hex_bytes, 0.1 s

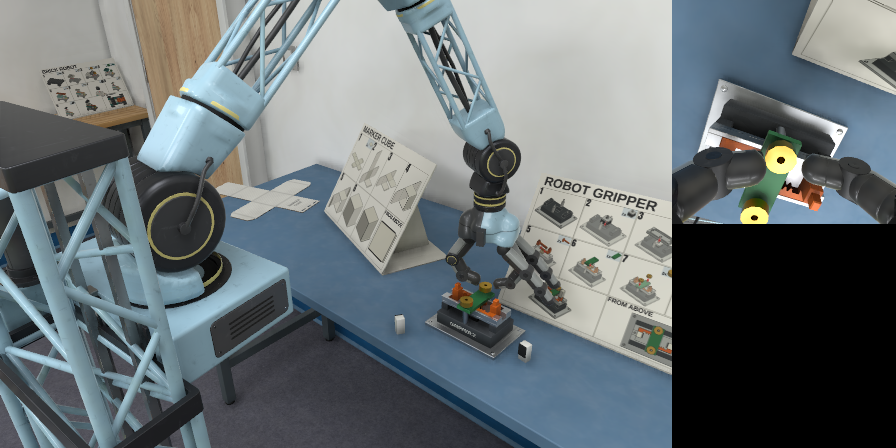R 271 621 940, 3 100 -2, 88 -3 -48, 26, tips 0 -25 158, 30 124 157, 0 24 160, -30 124 157. Base. Camera 717, -3 44 90, 100 6 0

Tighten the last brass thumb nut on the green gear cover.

80080380F8157FA732D52800800800800800800800800800800800800800800800
